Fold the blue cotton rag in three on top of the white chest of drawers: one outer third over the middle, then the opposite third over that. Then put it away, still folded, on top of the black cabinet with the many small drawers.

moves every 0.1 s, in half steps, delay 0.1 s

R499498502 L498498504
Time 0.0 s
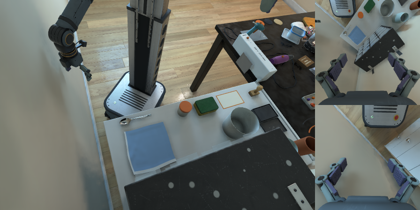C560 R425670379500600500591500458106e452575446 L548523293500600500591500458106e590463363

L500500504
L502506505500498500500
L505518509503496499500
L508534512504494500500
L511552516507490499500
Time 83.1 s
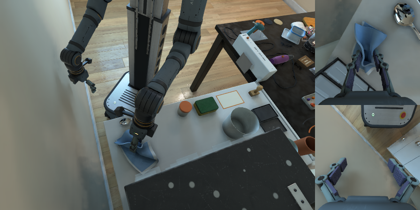C560 R425697380500600500591500458106e452602446 L499651292488596473540529587034e541602380

L494492499492470503500
L496496500492472503500
L497496501493480501500
L499498502
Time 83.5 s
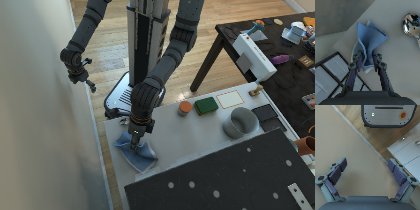C560 R425697380500600500591500458106e452602446 L498650291492594467522534591027e537603384

hold
hold
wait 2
R499490502e498492499 L499490502e501492498
R499476502e498478499 L499476502e501478498
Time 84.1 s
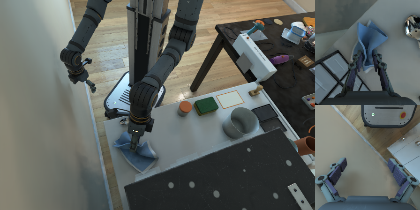C560 R425697380500600500591500458106e452602446 L498650291493594466521535591027e537603384

R501458503e500462500 L499458502e501462498
R501446503e502452501 L501444503e502452496
R502436501e504448502 L501434503e502448496
R500440500e502448501 L501438503e502448496
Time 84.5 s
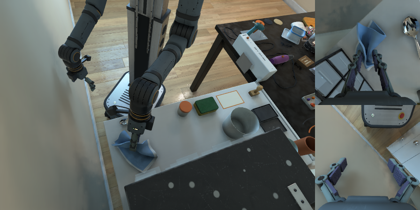C560 R425691380500600500591500458106e453596446 L498644291492594466521535591027e537598384

R500444500e501450498 L499444502e499448497
R499452502e497450497 L500450500e499450497
R499450502e499450497 L500450500e501450498
R499450502e498450499 L499448502e501450498
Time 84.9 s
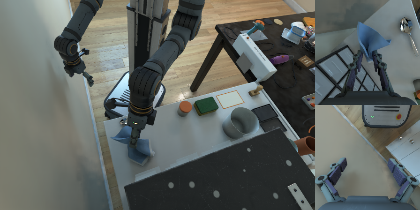C560 R425680380500600500591500458106e453587447 L498634291493594466521535591027e537588384

R499448502e498450499 L501448503e501450498
R501454503e497450497 L501452503e500450500
R499464502e494454493 L501464503e500452500
hold
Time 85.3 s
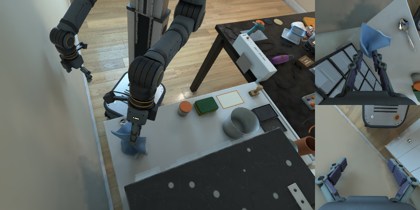C560 R425672380500600500591500458106e453578447 L498625291492594466521535591027e537579384

R500492500
hold
L499496502
hold
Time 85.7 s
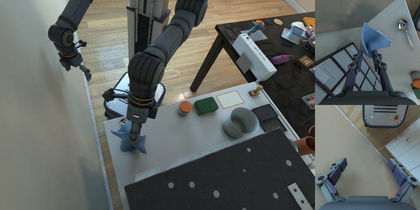C560 R425670379500600500591500458106e452575446 L498623291493594466521535591027e537576384

hold
hold
hold
L500484509504512495495
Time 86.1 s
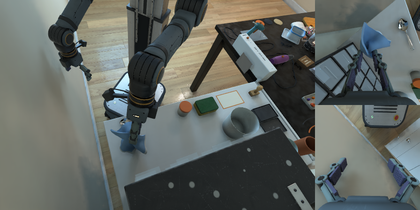C560 R425669379500600500591500458106e452575446 L498623291493594466521535591027e537576384

L502472516507524490491
L504460521510532487500
L503460523511534485497
L501458522511534485500
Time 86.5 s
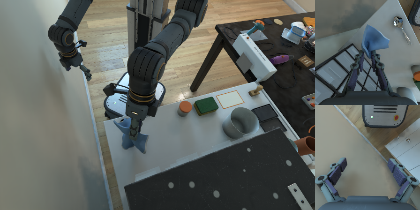C560 R425669379500600500591500458106e452575446 L498619293493595470533531589018e537575384

L500460524511534485497
L500460524511534485500
L502460525511534485497
L502460525511532485500
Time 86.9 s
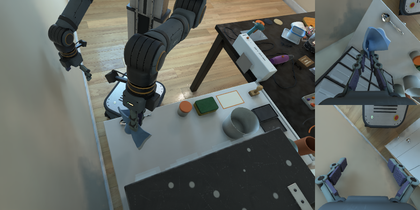C560 R425669379500600500591500458106e452575446 L499612297496597477554521582011e535575382

L500462524511530485500
L498472519509522491500
hold
hold
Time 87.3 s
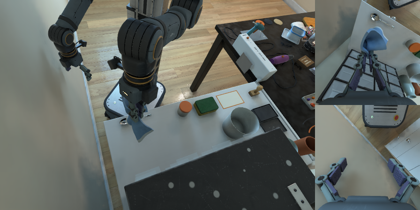C560 R425669379500600500591500458106e453575446 L498606301501599483569512571007e532575380

L501498503501500498500
hold
hold
hold
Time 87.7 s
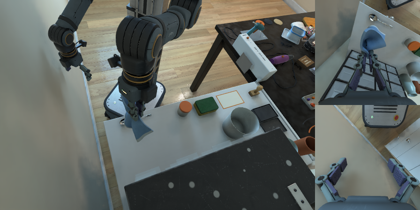C560 R425669379500600500591500458106e453575446 L499605301501599484570510570007e531575380

hold
hold
hold
hold
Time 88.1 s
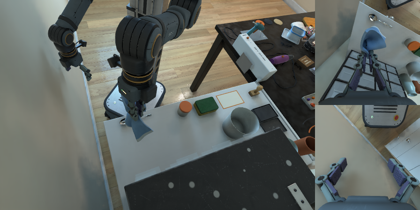C560 R425669379500600500591500458106e453575446 L498605301501599484570510570007e531575380

hold
hold
hold
hold
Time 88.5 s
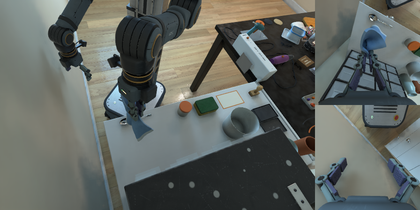C560 R425669379500600500591500458106e453575446 L498605301501599484570510570007e531575380

hold
hold
hold
hold
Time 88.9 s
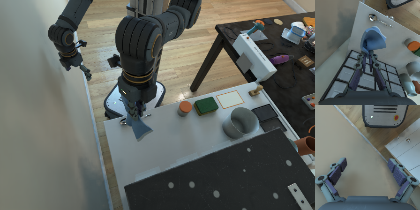C560 R425669379500600500591500458106e453575446 L498605301501599484570510570007e531575380

hold
hold
hold
R505502513499498497460 L499500508501500503497
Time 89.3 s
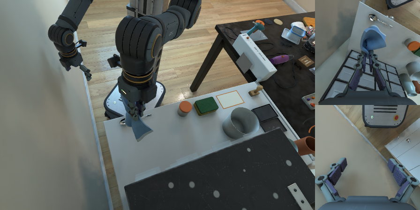C560 R425669379500600500591500458106e453575446 L498605301501599484570510570007e531575380

R512504527500496496460 L495500515505500504500
R519506537498492495460 L494498524506500505500
R522504538499490493460 L492496527508502506500
R525504537497490492500 L491498529510502507509
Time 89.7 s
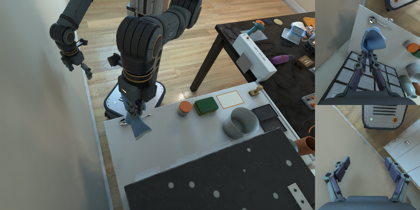C560 R427670383502600500591498460086e453574449 L498606303500599486570510571005e531575381

R528502536498488490500 L491498531510502507500
R528500535496488489500 L489500530509500509500
R529498537496488489500 L488498532509500509500
R528496536494486489500 L490498533511500509500
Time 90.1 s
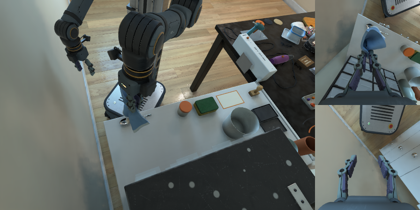C560 R431671389508600499594492466060e455573455 L496605308495600492570509570006e532575382

R528494535492486488500 L489498534511500509500
R529492533490484487500 L489500534513502510500
R530490531490484487500 L487500534513502510500
R529488528489484486500 L486500535514502508500
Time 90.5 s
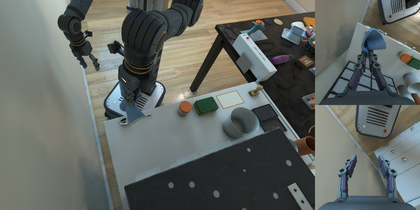C560 R436670395515599496596484475060e456571461 L494606314489599498570509571006e533576384

R528486526486484487500 L485500537511500509500
R529484524484484486500 L485500539513500510500
R527480523484484486500 L486500540513500510500
R527478519484484486500 L487500538513502510500
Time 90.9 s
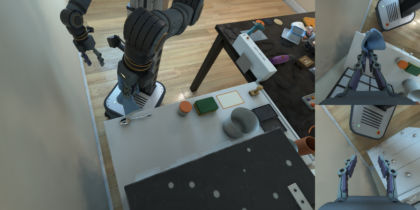C560 R442668400523597490596475487060e457568468 L491606320484598506570507571006e534576386

R524476515482482487500 L487502538513502510500
R523474512479482488500 L485502539513502510500
R523470508477482488500 L484502541513500510500
R521468507477482488500 L486502542511500509500
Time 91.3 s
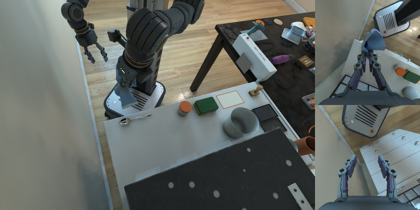C560 R446664403532593482594467500060e456566474 L489606327478596514570506571006e535576389

R519466502476482489500 L487504543511500509500
R517464501474482490500 L487504543513502510500
R516460498474482490500 L486506542513502510500
R513458495471484491500 L486508540513502510500
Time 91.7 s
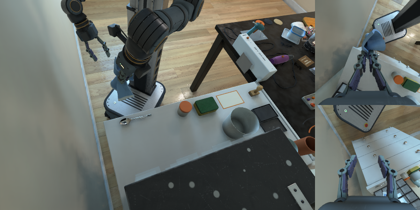C560 R450658403541587473591462516060e455563480 L486607334472594521570505572006e536576393

R512456492471484491500 L486510540511500509500
R510456492470484493500 L487512538511500509500
R509452491470484493500 L487512538511500509500
R508452488468484492500 L489514539511502509500
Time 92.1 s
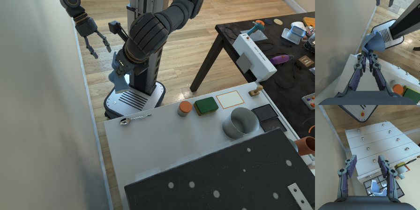C560 R452650402548580463587462532060e452560485 L483609341467590528570504571006e536576397

R507450485468486492500 L489514539511502509500
R505450485468486494500 L489514539511500509500
R503448484469488497500 L488514536512500508500
R503448484469488497500 L488516536512500508500
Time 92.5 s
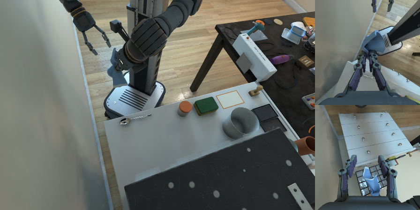C560 R453641399555569453582467547060e448558489 L481612348462586534570503571006e537576401

R501446483469488497500 L489516534511502509500
R499448482469488497500 L490516533511502509500
R498448484470490498500 L491516531509500509500
R498450486470492498500 L491516531510500507500
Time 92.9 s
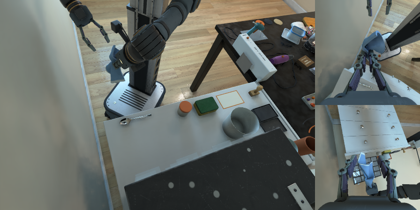C560 R453632396560559446577476559060e444556492 L479615354458581540570502571006e537576405

R498450486470492498500 L492516532510500507500
R497452488472492498500 L493516530507500508500
R495454487475494497500 L494516528507500508500
R494456489477494498500 L493514525507500508500
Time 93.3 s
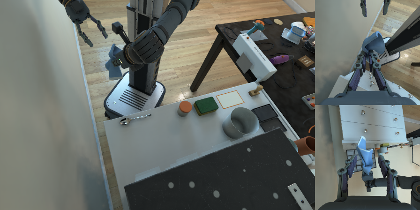C560 R452623393564548439574486566060e439555494 L477618359454577545570501571006e537575408

R494458489477496498500 L494514524508502506500
R494462489478496499500 L495512522506502505500
R493468490480498500500 L495512520506500505500
R496478494487498501500
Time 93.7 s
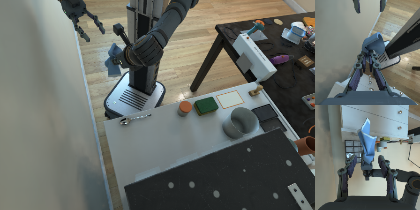C560 R451615391566538435571496570060e435553495 L476621364452573548571500571006e537575410

L499502506
hold
hold
hold
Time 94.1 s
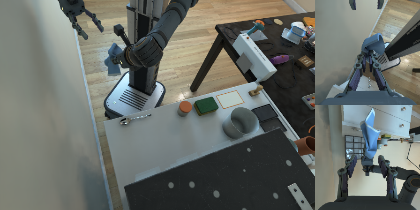C560 R450613390566535434571500571060e433553496 L475622365450571549570500571006e537575411

hold
hold
R502498501 L500500500
hold
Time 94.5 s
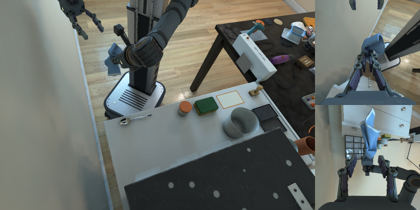C560 R450613390566535434571500571060e433553496 L475622365450571549570500571006e537575411

hold
hold
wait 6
R512500497500500500509
R526500492500500500522
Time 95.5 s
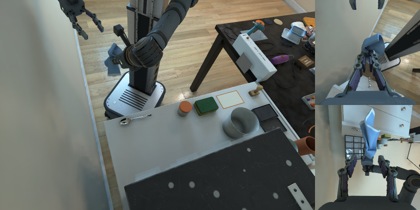C560 R451613390566535434571500571060e433553496 L475622365450571549570500571006e537575411

R539500487
R546500481
R550498476
R551498470
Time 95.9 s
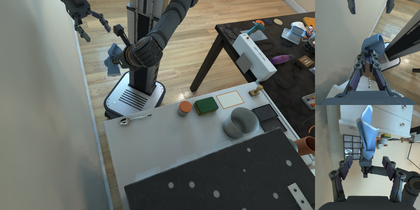C560 R457613388566534433571500570082e443555493 L475622365450571549570500571006e537575411

R549498465
R546500461
R541502463
R536504468
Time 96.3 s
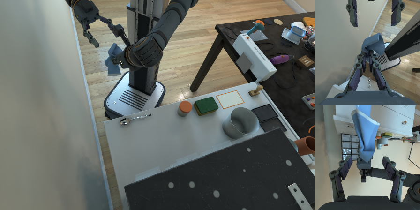C560 R466613381566534433571500570082e458557486 L475622365450571549570500571006e537575411

R526502477 L502498501
R518500484498500499492
R509498491
R504500495500500500475
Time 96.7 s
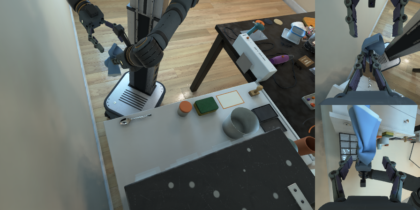C560 R471614377566534433571500570082e467558479 L476622365450571549570500571006e537575411

hold
hold
R500498500
hold
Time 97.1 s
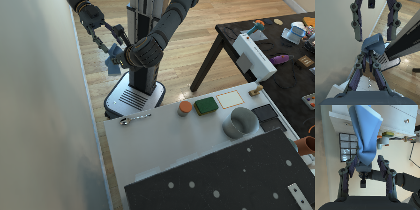C560 R471614376566534433571500571057e468559478 L476622365450571549570500571006e537575411

hold
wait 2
R497500503500500500497 L498498504
R494502504500500500490 L496496505
R493502501 L495492506
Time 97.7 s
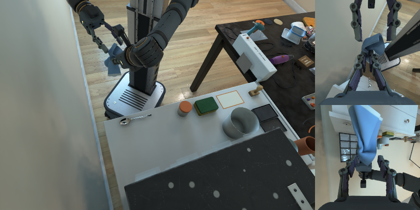C560 R471614376566534433571500571057e468559478 L476622365450571549570500571006e537575411

R494500499500500500487 L492490507
R494500495 L495492506
R494500495500500500490 L498494505
R494500493
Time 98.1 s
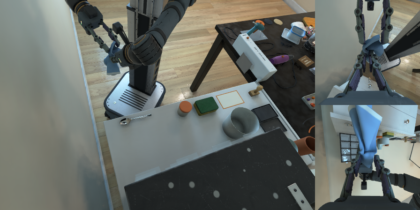C560 R469614376566534434571500571034e466560478 L474621366450571549570500571006e535574412

R494500493500500500490
R494498495
R494498495500500500491
R494498495
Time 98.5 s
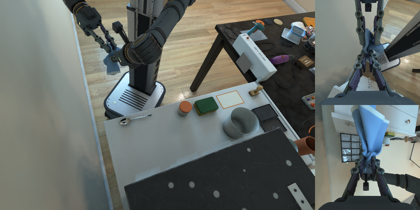C560 R468614374566534434571500571018e465561478 L474621366450571549570500571006e535574412

R494500495500500500496
R495500496
hold
hold
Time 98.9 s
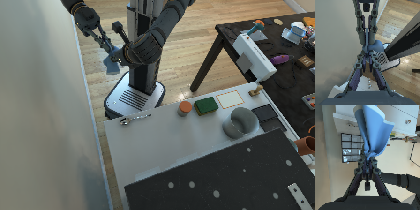C560 R467614373566534434571499571006e463562477 L474621366450571549570500571006e535574412

R500498500
L501498503500502500500
hold
hold
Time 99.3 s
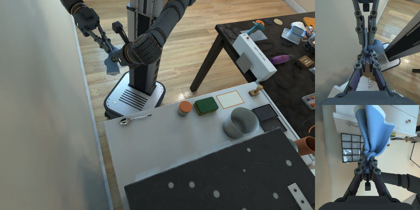C560 R467614373566534434571499571006e463562477 L474621366450571549570500571006e535574412

hold
hold
hold
hold
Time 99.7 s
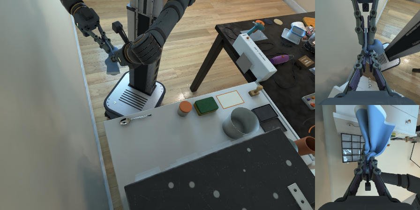C560 R467614373567534434571499571006e463562477 L474621366450571550571500571006e535574412

hold
hold
hold
hold
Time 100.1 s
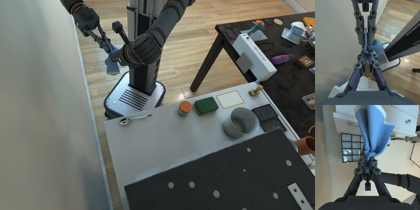C560 R467614373566534434571499571006e463562477 L474621366450571550571500571006e535574412

L500500500500500500514
hold
L502498501
hold
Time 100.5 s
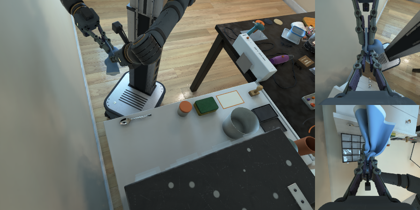C560 R467614373566534434571500571006e463562477 L474621366450571550571500571013e535575412

L502498501
hold
L500498500500500500497
hold
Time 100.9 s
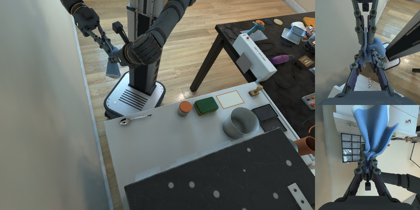C560 R467614373566534434571500571006e463562477 L474621366450571550571500571020e535575412

hold
hold
hold
hold
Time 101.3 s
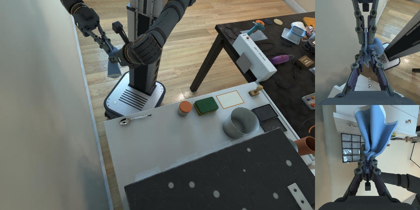C560 R467614373566534434571500571006e463562477 L474621366450571550571500571017e535575412

hold
hold
hold
hold
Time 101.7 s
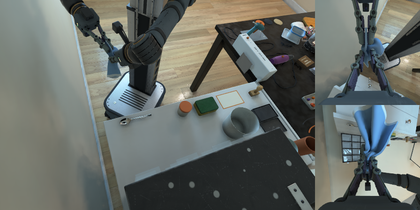C560 R467614373566534434571500571006e463562477 L474621366450571550571500571017e535575412

hold
hold
hold
hold
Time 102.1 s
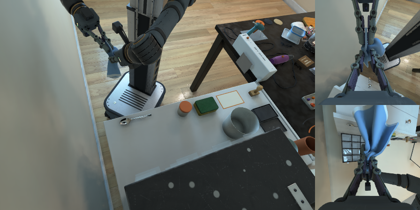C560 R467614373566534434571500571006e463562477 L474621366450571550571500571017e535575412

hold
hold
hold
hold
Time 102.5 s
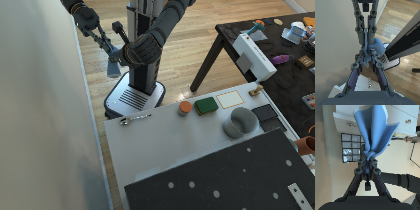C560 R467614373566534434571500571006e463562477 L474621366450571550571500571017e535575412

hold
hold
hold
hold
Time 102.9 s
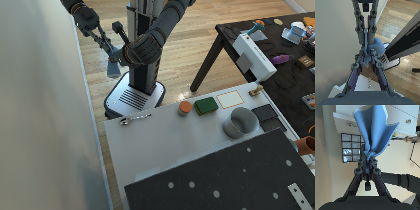C560 R467614373566534434571500571006e463562477 L474621366450571550571500571017e535575412

hold
hold
hold
hold
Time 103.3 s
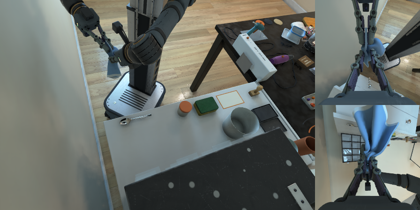C560 R467614373566534434571500571006e463562477 L474621366450571550571500571017e535575412

hold
hold
hold
hold
hold
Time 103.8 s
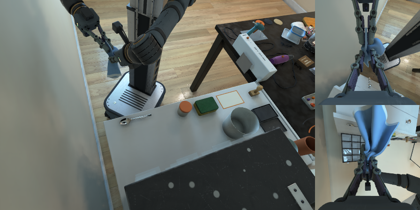C560 R467614373566534434571500571006e463562477 L474621366450571550571500571017e535575412

hold
hold
hold
hold
hold
